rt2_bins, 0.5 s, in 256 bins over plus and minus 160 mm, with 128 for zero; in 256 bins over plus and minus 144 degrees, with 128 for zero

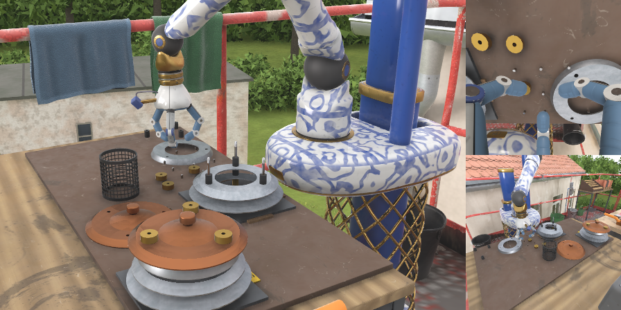R 418 -122 882, -3 6 -100, -56 -83 -4, 45, tips 0 -32 134, 26 15 132, -26 15 132. Base. Camera 955 1092 1361, -46 -81 -36, -87 50 0

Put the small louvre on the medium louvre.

0 125 91 120 128 129 113 168 128 127 127 132 130 130 123 130 131 128 128 128
